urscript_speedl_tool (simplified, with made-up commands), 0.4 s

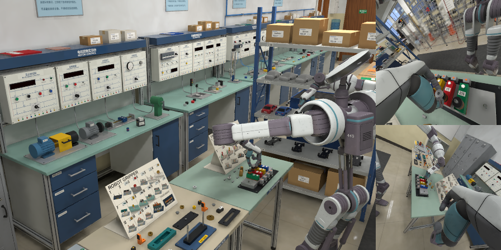R 882 785 2517, 0 100 0, -93 0 -36, 22, tips 24 29 133, 25 88 135, 9 54 92. L 444 1054 2154, 0 100 -1, -98 0 -18, 9, tips 19 -36 153, 25 -76 155, 9 -55 87. Base. Camera 1169, 0 34 94, 100 0 0

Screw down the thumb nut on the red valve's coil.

right: speedl(in_tool([0.000, 0.000, 0.000, 0.00, 0.00, 0.00]), a=5)
right: rq_move(208)
right: set_thumb([0.000, 0.000, 0.000])
right: set_index([0.000, 0.000, 0.000])
right: set_middle([0.000, 0.000, 0.000])
left: speedl(in_tool([0.000, 0.000, 0.000, 0.00, 0.00, 0.00]), a=5)
left: rq_move(255)
left: set_thumb([-0.008, -0.009, 0.002])
left: set_index([0.010, 0.008, 0.001])
left: set_middle([0.000, 0.000, 0.000])
set_base([0.000, 0.000, 0.000])
